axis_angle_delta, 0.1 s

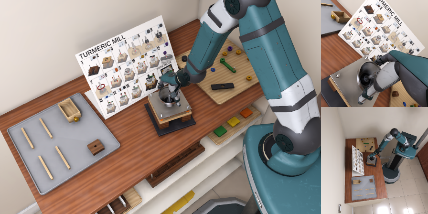R 323 -404 131, 0 0 -100, 52 -86 0, 96, tips 15 -12 123, 21 105 124, 4 107 126. Base. Camera 430 361 1029, -6 -62 -78, -99 11 -1

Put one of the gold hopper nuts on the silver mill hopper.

position: 0.0 0.0 0.2; thumb: 0.0 0.0 0.0; index: 0.0 0.0 0.0; middle: 0.0 0.1 0.0
base: 0.0 0.0 0.0
